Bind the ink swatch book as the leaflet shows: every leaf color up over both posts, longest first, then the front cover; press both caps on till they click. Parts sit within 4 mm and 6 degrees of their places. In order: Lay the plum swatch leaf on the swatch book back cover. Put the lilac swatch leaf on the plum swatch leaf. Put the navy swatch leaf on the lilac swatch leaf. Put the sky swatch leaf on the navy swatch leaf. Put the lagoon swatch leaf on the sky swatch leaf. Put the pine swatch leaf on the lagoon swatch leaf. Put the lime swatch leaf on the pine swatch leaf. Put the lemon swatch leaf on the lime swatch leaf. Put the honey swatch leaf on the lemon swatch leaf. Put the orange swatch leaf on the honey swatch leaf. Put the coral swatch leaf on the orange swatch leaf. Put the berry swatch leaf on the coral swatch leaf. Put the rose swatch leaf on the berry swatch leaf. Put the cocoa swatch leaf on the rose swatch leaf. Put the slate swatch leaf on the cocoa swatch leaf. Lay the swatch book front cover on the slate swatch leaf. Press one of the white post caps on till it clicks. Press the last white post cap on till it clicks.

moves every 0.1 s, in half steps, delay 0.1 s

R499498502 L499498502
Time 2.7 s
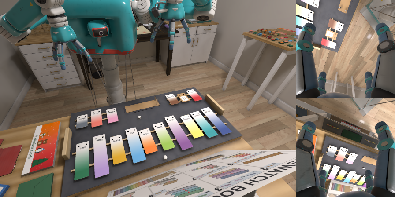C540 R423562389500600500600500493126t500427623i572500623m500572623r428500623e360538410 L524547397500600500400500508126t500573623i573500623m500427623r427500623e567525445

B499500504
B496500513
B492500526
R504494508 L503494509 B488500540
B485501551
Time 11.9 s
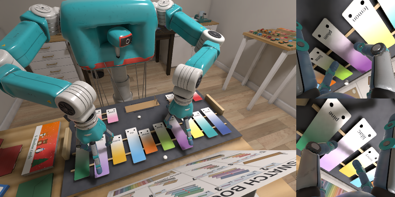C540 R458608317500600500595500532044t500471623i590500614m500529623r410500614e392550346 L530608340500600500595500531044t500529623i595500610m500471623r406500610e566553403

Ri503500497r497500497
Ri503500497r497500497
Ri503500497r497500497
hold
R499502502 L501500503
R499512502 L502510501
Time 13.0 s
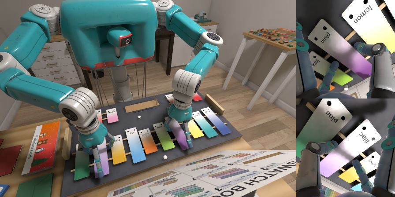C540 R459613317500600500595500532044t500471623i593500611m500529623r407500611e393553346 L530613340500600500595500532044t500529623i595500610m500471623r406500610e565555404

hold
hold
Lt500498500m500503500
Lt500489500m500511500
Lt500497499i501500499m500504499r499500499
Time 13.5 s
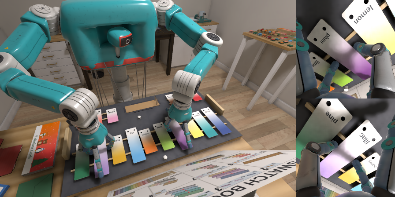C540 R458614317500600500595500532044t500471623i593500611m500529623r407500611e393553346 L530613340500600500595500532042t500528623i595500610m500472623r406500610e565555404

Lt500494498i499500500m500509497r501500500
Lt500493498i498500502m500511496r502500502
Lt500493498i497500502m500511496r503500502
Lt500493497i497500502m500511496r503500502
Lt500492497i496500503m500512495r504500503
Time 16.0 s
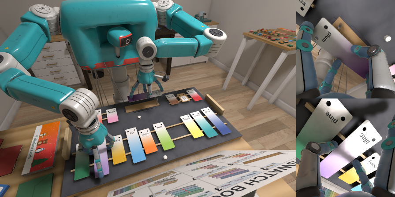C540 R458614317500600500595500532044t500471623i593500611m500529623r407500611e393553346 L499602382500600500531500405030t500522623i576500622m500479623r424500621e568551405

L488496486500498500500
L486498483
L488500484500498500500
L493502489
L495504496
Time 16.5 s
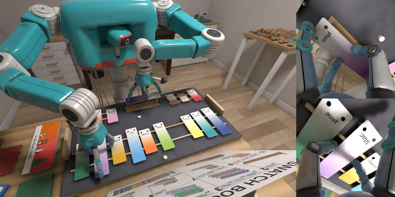C540 R458614317500600500595500532044t500471623i593500611m500529623r407500611e393553346 L497603378500600501533501406030t500522623i576500622m500479623r424500621e565551403

L497504501
L499504502
L499506502
L499508502
L499514502
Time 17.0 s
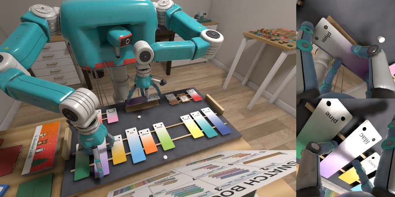C540 R458613317500600500595500532044t500471623i593500611m500529623r407500611e393553346 L497605378500600501533501406030t500522623i576500622m500479623r424500621e564552403

L499520502
L499526502
L499530502
L499526502
L499516502
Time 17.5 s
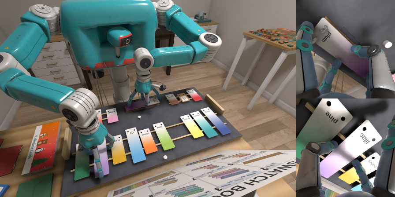C540 R458614317500600500595500532044t500471623i593500611m500529623r407500611e393553346 L497612378500600501533501406030t500522623i576500622m500479623r424500621e564556404

L499506502
hold
hold
Rt500503500m500498500
Rt500511500m500489500 Lt500494497i503500498m500509496r496500499
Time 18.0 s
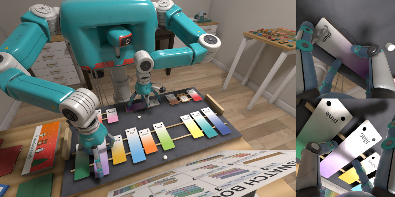C540 R458614317500600500595500532044t500471623i593500611m500529623r407500611e393553346 L497614378500600501533501406030t500522623i576500622m500479623r424500621e564557404

Rt500504499i502500498m500495499r498500498 L499496502t500500499i512500493m500501499r488500493
Rt500505498i501500499m500491497r499500499 Lt500506500i515500491m500494500r482500488
Rt500504497i499500501r501500501 Lt500507500m500492500
Rt500507498i498500501m500490497r502500501 Li510500493m500492501r489500492
Rt500507498i498500502m500490497r502500502 Li507500494m500496501
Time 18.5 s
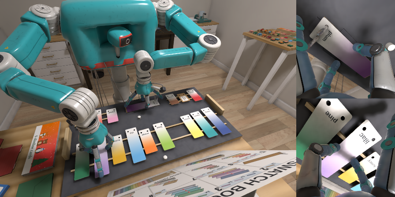C540 R459613317501600500595500532031t500478622i592500612m500523622r408500612e393553346 L497613378500600501533501406041t500528623i590500614m500473623r408500611e564557404

Ri497500502m500490496r503500502
Rt500507497i494500504m500488495r506500504
Rt500508497m500487495 Li503500497
Ri494500504r506500504 L500494500i503500497
Ri494500503r506500503 L500490500
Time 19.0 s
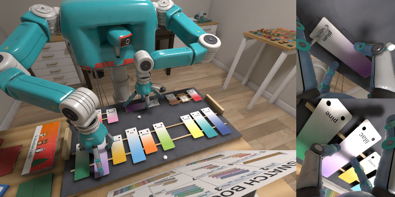C540 R459613317500600500595500532031t500479622i586500617m500523622r414500617e393553346 L497613378500600501533501406045t500529623i593500611m500471623r403500608e564557404

Ri494500503r506500503 L500484500
R499498502 L499464502
R499494502i495500503r505500502 L499442502
R499486502 L521438494498486499500
R499474502 L550448486500470500500
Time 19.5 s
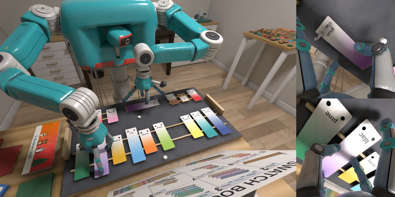C540 R459613317500600500595500532030t500478623i578500621m500522623r422500621e393553346 L497605377500600500534500406045t500529623i593500612m500471623r403500608e564554403

R513450519500512500500 L587468477500450500500
R527430542500530500500 L615488466500432500500
R547442571500552500500 L631498461500422500500
R563468593500568500500 L633498462500422500500
R574486605500576500500 L631496461500422500500
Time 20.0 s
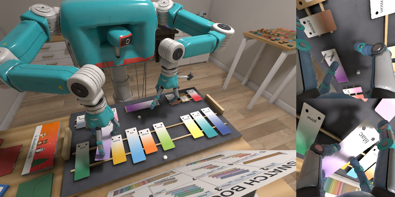C540 R466601328500600500600500505030t500478623i576500622m500522623r424500621e394549345 L524600369500600500579500438045t500529623i592500612m500471623r403500608e579549414

R576492605500580500500 L631496461500422500500
R576494605500582500500 L633502462498422499500
R576496605500582500500e576514524 L633512464499422497500
R574498605500580500500 L614524468501432498500
R573498602500578500500 L592534474500446500500
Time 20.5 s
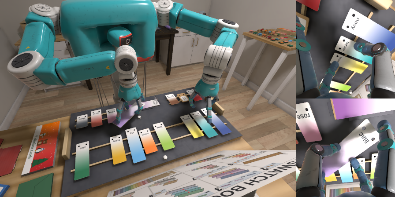C540 R487600355500600499578500437030t500478623i576500622m500522623r424500621e413554350 L560602358500600500600500506045t500529623i592500612m500471623r403500608e588547425

R564500591501570498500 L564528482498462499500
R550504574501558498500 L539516489499476497500
R534508552500540500500 L516506495499488497500
R522510532500524500500
R510506516501512498500 L499498502500500500500
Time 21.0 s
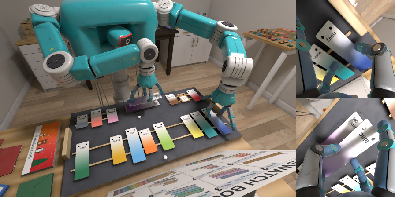C540 R501602375499600499536500407030t500478623i576500622m500522623r424500621e430558359 L573608354500600499595500532045t500529623i592500612m500471623r403500608e588549425

L499496502
R499496502
R499496502500500500500
hold
R490498505 L499504502
R481498509 L499514502
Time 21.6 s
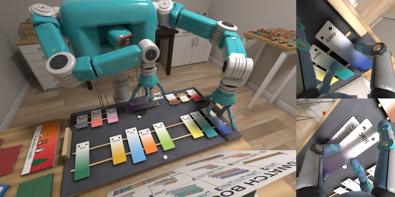C540 R502603376500600500533500405030t500478623i576500622m500522623r424500621e431559360 L573608354500600500595500532045t500529623i592500612m500471623r403500608e588549425

R481500509 L499520502
R487504509 L498518499
R494504505 L499512502
R497504501 L499504502
R499504502 L499500502
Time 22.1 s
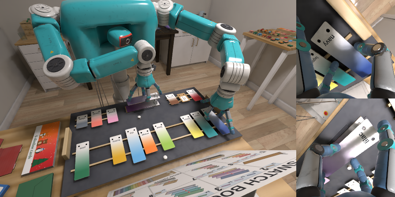C540 R498604378500600500533500406030t500478623i576500622m500522623r424500621e428561359 L572613354500600500595500532045t500529623i592500612m500471623r403500608e587552425

R499506502 L499498502
R499512502
R499518502
R499524502
R499528502
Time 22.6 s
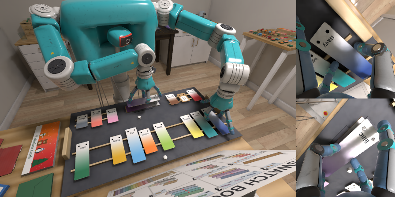C540 R498607377500600500533500405030t500478623i576500622m500522623r424500621e428563360 L573613354500600500595500532045t500529623i592500612m500471623r403500608e587552425

R499522502
R499514502
hold
hold
hold
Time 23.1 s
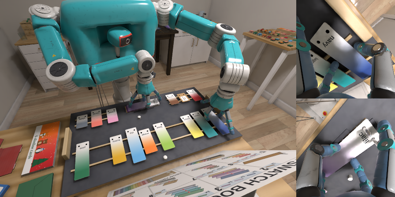C540 R498613378500600500533500405030t500478623i576500622m500522623r424500621e427565361 L573613354500600500595500532045t500529623i592500612m500471623r403500608e587552425

R499496502500502500500t500508497i502500499m500489496 Lt500494501m500507500
Rt500503499i508500495m500495498r493500497 Lt500489501m500511500
Rt500496500i512500493m500503500r485500491 Lt500495500m500504499
Rt500493500i516500489m500507500r485500491 Lt500497498i503500497m500507497r501500501
Rt500492501i513500491m500508501r489500492 Lt500496497i501500499m500509496r503500503
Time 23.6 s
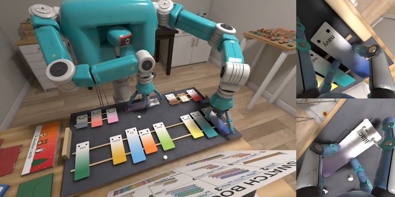C540 R498613378500600500532500405032t500477623i584500617m500523622r415500617e427565361 L573613354500600500595500532036t500525624i592500612m500475624r403500608e587552425

Rt500495501i509500493m500505501r493500495 Lt500493497i499500500m500511496r505500504
Rt500498500i505500496r495500496 Lt500494498i498500501m500510497r505500505
Rr496500497 Lt500494498i498500502m500511496r505500504
Lt500493497i499500501m500512495r505500504
R500494500 Lt500492497i499500501m500513495r505500504
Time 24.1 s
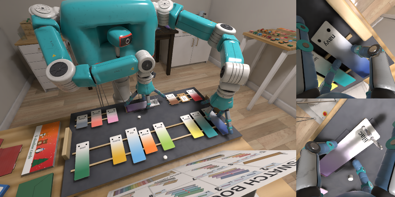C540 R498613378500600500532500405045t500471623i596500609m500529623r404500609e427565361 L572613354500600500595500532030t500522622i588500616m500478622r410500614e587552425

R500492500 Li498500501r503500502
R500488500
R499476502
R499454502 L501496503i496500502r503500502
R496440492499492502500 L501490503i495500503
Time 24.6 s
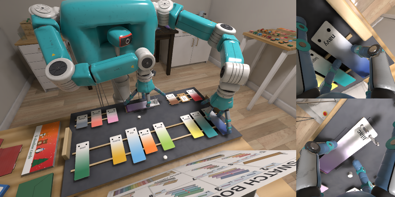C540 R498610378500600500532500405045t500470623i596500608m500529623r403500608e428564361 L572613354500600500595500532030t500522622i585500617m500479623r414500617e587552425

R492444470497474501500 L499480502i494500503r503500502
R487458446500450500500 L488462505500506500500
R483478419500426500500 L463440512500522500500i496500502
R479490399500410500500 L432432523500540500500i496500502
R475496392500402500500 L400452538500560500500
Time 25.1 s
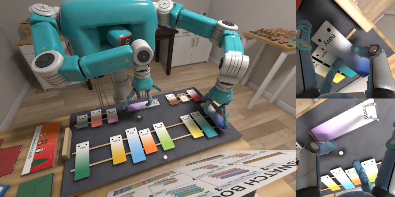C540 R495600364500600499568500427045t500470623i596500608m500529623r403500608e425556355 L567604356500600500598500521030t500523623i578500621m500479623r417500619e588548426

R475498390500400500500 L381474547500574500500
R477508390500400500500 L373490551500580500500
R479520399500408500500 L374496549500580500500
R481530412498420499500 L371498550500580500500
R484532436498438499500 L372496548502578501500
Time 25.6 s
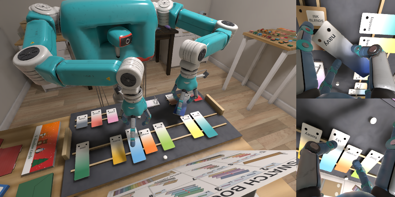C540 R489603335500600500600500506045t500470623i596500608m500529623r403500608e418549351 L535600368500600499589499454030t500523623i576500622m500479623r417500619e586548422

R489524461498460499500 L372496548502578501500
R494514477498478499500 L378500548500574500500
R499504491498490499500 L397504542499562502500
L424506531501546503500
L448510520500532500500
